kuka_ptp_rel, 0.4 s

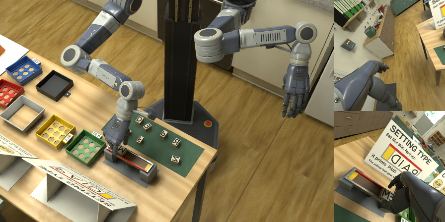R joints 32 64 -80 90 27 -91 75, 569 -156 102, 0 0 -100, 91 -42 0, 23, tips 15 21 124, 15 74 125, 7 44 67, -10 42 59, -22 40 53. L joints -14 105 74 107 -71 -102 -89, 422 398 299, 0 0 -100, -100 0 0, 96, tips 15 12 123, 21 -106 124, 4 -106 125, -13 -107 122, -28 -104 102. Torso joints 629. Base. Camera 1327 100 1408, -59 -7 -81, -13 99 1

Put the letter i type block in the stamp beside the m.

R: PTP_REL {A1 2.29, A2 -2.46, A3 -0.96, A4 9.61, A5 -2.17, A6 -8.24, A7 5.24}
R: GRIP(23.4)
R: SET_middle({middle_x -0.3, middle_y 0.8, middle_z 4.3})
R: SET_ring({ring_x 0.1, ring_y -0.7, ring_z 5.0})
R: SET_little({little_x 0.5, little_y -1.4, little_z 4.4})
L: PTP_REL {A1 0.00, A2 0.00, A3 -0.01, A4 0.07, A5 0.00, A6 -0.03, A7 -0.07}
